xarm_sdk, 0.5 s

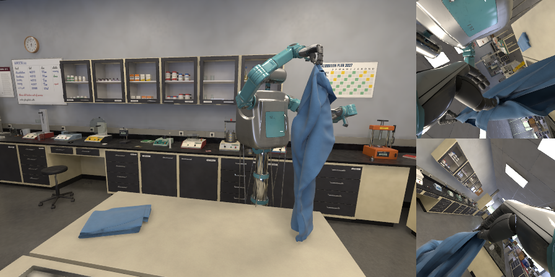R 497 -161 986, 53 -21 -82, 81 -16 56, 0, tips 14 37 125, 21 47 125, 2 47 125. L 454 41 705, 40 -89 -22, 89 44 -15, 36, tips 15 -21 125, 21 -72 126, 4 -72 125. Base. Camera 1112 -1147 778, -85 49 -18, 49 87 1
right.set_servo_cartesian([497.0, -160.7, 986.0, 145.6, 4.9, 75.2])
right.set_gripper_position(0)
right.move_thumb(13.9, 36.6, 125.1)
right.move_index(20.9, 47.3, 124.7)
right.move_middle(2.3, 46.7, 125.5)
left.set_servo_cartesian([453.7, 40.6, 704.5, -145.2, 74.6, 149.9])
left.set_gripper_position(321)
left.move_thumb(14.7, -20.9, 124.7)
left.move_index(20.6, -72.1, 125.8)
left.move_middle(4.1, -72.3, 125.2)
base.move(0.0, 0.0, 0.0)

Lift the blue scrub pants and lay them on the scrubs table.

right.set_servo_cartesian([496.6, -160.0, 957.8, 145.5, 4.8, 72.8])
right.move_thumb(18.5, 67.4, 111.4)
right.move_index(18.7, 28.5, 115.4)
right.move_middle(5.5, 37.1, 119.8)
left.set_servo_cartesian([456.2, 41.7, 695.5, -145.3, 74.6, 148.1])
left.set_gripper_position(319)
left.move_thumb(14.7, -20.6, 124.7)
left.move_middle(4.0, -72.9, 124.8)
base.move(-0.1, -0.2, 0.0)
